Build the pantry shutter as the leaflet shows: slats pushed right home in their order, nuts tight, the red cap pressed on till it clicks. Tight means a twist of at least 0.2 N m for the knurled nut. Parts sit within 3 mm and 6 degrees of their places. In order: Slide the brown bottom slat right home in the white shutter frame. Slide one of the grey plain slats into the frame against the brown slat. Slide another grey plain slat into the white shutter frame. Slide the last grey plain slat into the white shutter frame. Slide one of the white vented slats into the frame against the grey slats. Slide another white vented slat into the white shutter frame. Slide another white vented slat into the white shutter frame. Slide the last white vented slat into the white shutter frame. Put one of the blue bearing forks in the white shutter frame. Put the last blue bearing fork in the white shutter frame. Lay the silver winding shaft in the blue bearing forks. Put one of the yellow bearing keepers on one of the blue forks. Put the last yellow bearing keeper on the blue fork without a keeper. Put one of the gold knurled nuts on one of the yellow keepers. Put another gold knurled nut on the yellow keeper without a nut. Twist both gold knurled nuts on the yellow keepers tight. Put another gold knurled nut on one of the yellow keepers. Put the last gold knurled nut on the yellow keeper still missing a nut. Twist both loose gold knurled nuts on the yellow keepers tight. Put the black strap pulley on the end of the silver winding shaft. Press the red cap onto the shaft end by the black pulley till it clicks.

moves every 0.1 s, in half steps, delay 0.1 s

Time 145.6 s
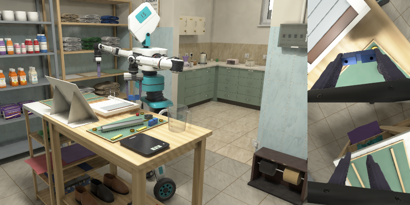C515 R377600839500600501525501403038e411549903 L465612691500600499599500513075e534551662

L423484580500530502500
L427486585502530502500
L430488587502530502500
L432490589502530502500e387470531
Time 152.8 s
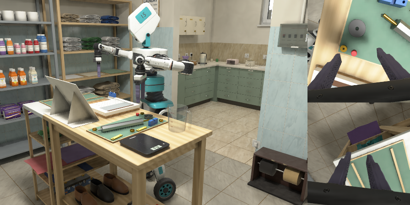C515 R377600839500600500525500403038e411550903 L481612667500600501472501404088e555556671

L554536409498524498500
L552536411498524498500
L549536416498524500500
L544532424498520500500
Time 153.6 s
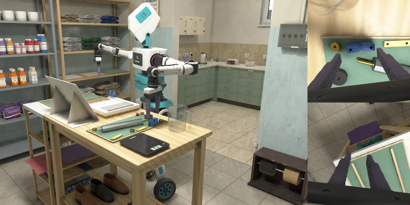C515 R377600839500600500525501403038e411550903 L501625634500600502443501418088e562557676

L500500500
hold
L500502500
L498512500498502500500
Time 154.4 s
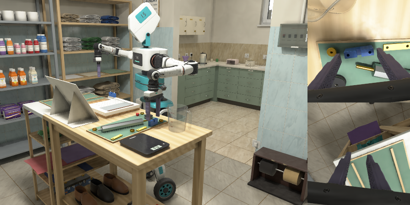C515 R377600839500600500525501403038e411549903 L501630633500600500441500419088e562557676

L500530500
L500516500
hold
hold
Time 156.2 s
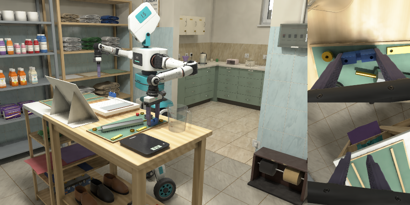C515 R377600839500600500525501403038e411549903 L501637633500600500441500419075e562557675

L500486500
L498470500500498500500
L487458508500492500500
L472452517500484500500
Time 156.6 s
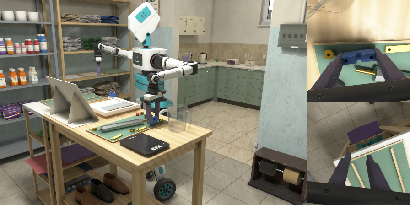C515 R377600839500600500525501403038e411549903 L500633633500600500442500418075e562557676

L449450530500476500500
L428452543500472500500
L417456550500470500500
L414462552502470500500
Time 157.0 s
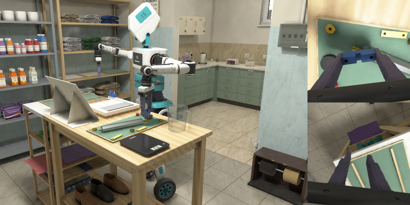C515 R377600839500600501525501403038e411549903 L488622641500600499458499409075e558556673

L412468553502470500500
L410470553502470500500
L410474555502468500500
L410476555500468502500
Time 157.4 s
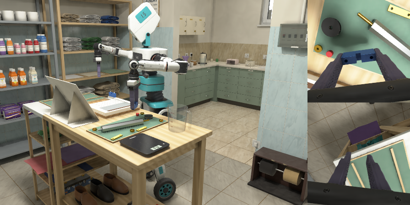C515 R377600839500600501525501403038e411549903 L468615652500600500480500402075e544554665

L410480555500468502500e419484481
L408480555500468502500e410480484
L408480555500468500500e410476490
L410484557500470500500e409478497
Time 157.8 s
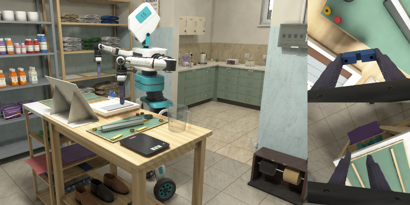C515 R377600839500600501525501403038e411550903 L448611664500600500505500400075e525551661

L408484555500470502500
L408486555502468502500
L408488555500468502500
L408490555500470502500
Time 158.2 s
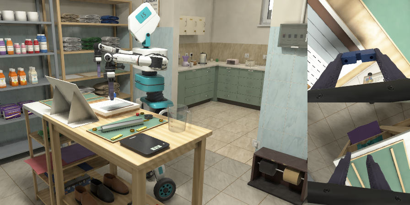C515 R377600839499600501525501403038e411550903 L428607676501600500528500404075e504546661

L408492555500470502500
L408492555500470502500
L406494555500470502500e411488545
L406494555498468502500e414488552
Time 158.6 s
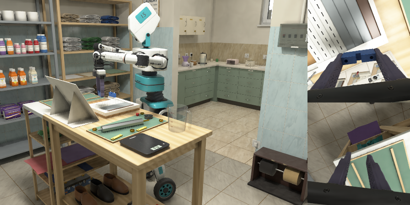C515 R377600839500600501525501403038e411550903 L408606689501600501549500413075e482544668

L408496555498468502500e414494560
L408498555500470502500e416494570
L413498550500472502500
L421498546498474502500
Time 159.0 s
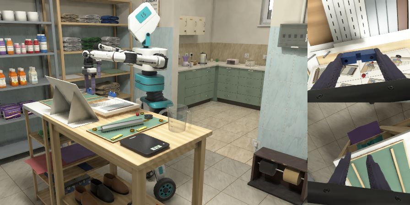C515 R377600839500600501525501403038e411550903 L388605701501600501569500427075e462542682

L438500535498480502500
L455500525498486504500
L475500511
L492498501500498502500
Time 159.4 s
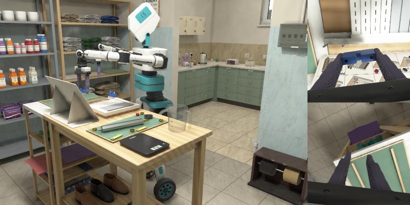C515 R377600839500600501525501403038e411550903 L375605709500600500578500438075e450543697

hold
hold
L500500500
hold
B500500495
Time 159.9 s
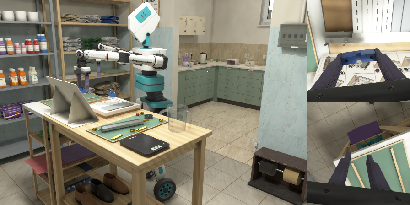C515 R377600839500600500525501403038e411550903 L375605708499600500578501438075e450543697

B500500482
L500500502 B500500466
R500500504 B500500459
B500500465
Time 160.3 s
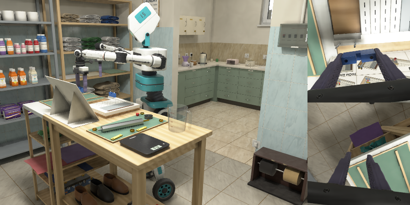C515 R380600847500600501518501402038e417550908 L369605717499600500574501432075e445543700

B500500481
R500500496
R500500496
hold
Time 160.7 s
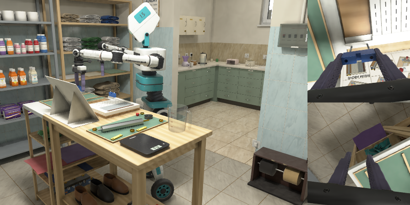C515 R383600853500600500513500401038e425550914 L365605724499600500570500429075e438543705

hold
L500510500
L500524500
L500536498
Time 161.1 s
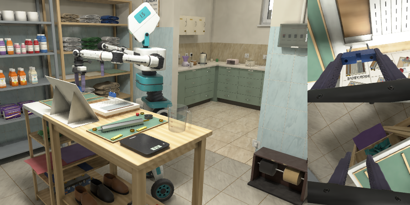C515 R383600853500600500513501401038e424550913 L365606724499600500570501429075e438543704

L500542500
L500536500
L500524500
L500512500
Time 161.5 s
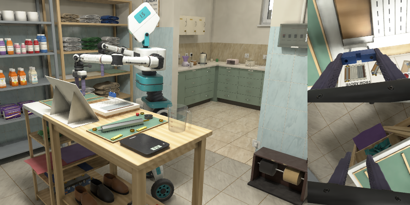C515 R382600853500600501513501401038e424550913 L365614724499600500570500429075e438548703

hold
hold
hold
L500514502
L500530502
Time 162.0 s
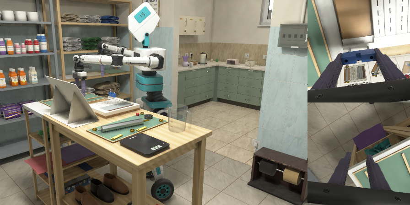C515 R383600853500600501513501401038e424550913 L365616724499600500570501429075e438549703

L502546500
L502552500
L500544502
L500532502500500500514
